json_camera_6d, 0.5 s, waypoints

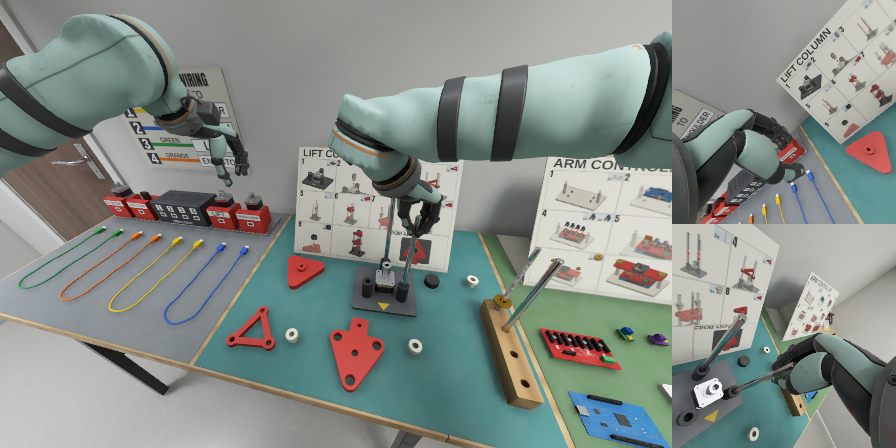R 133 11 389, 4 80 60, 97 -19 18, 0, tips 14 38 103, 21 52 106, 6 46 105. L -192 -93 424, 4 80 60, -15 60 -79, 33, tips 13 -17 105, 20 -62 106, 5 -62 106. Base. Camera 464, -4 -80 -60
{"right": {"position": [0.133, 0.011, 0.389], "rotation": [-0.253, -0.575, 0.778, 0.967, -0.187, 0.176], "gripper": 0.000, "thumb": [0.014, 0.038, 0.103], "index": [0.021, 0.052, 0.106], "middle": [0.006, 0.046, 0.105]}, "left": {"position": [-0.192, -0.093, 0.424], "rotation": [0.987, 0.058, -0.147, -0.153, 0.600, -0.786], "gripper": 0.033, "thumb": [0.013, -0.017, 0.105], "index": [0.020, -0.062, 0.106], "middle": [0.005, -0.062, 0.106]}, "base": [0.000, 0.000, 0.000]}

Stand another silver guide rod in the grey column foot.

{"right": {"position": [0.133, 0.011, 0.389], "rotation": [-0.253, -0.574, 0.779, 0.967, -0.185, 0.177], "gripper": 0.021, "thumb": [0.013, 0.024, 0.104], "index": [0.021, 0.064, 0.106], "middle": [0.006, 0.060, 0.105]}, "left": {"position": [-0.192, -0.093, 0.424], "rotation": [0.987, 0.059, -0.147, -0.153, 0.599, -0.786], "gripper": 0.033, "thumb": [0.013, -0.017, 0.105], "index": [0.020, -0.062, 0.106], "middle": [0.005, -0.062, 0.106]}, "base": [0.000, 0.000, 0.000]}
